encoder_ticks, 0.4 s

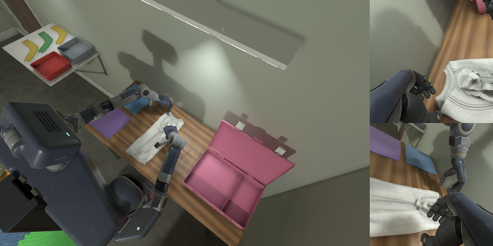R joints 24 18 -36 98 38 -78 -38, 472 -59 112, 6 9 -99, 56 82 11, 33, tips 15 23 124, 21 70 125, 4 71 125, -12 72 122, -28 73 109. L joints 23 52 -57 55 -118 55 147, 634 98 80, 3 -3 -100, -68 74 -4, 33, tips 15 -23 125, 21 -71 126, 4 -71 125, -12 -71 121, -28 -73 109. Torso joints 603. Base. Camera 106 -389 1161, 42 25 -87, 59 -80 6
2326,2254,1634,3168,2483,1156,1621,33,15,23,124,21,70,125,4,71,125,-12,72,122,-28,73,109,2311,2638,1397,2678,701,2679,3718,33,15,-23,125,21,-71,126,4,-71,125,-12,-71,121,-28,-73,109,603,0,0,2048

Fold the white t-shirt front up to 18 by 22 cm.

2251,2397,1652,2990,2502,1221,1674,33,15,23,124,21,70,125,4,70,125,-12,72,122,-28,73,109,2309,2635,1396,2670,700,2675,3713,33,15,-22,125,21,-70,126,4,-71,126,-12,-71,121,-28,-73,109,603,0,0,2048
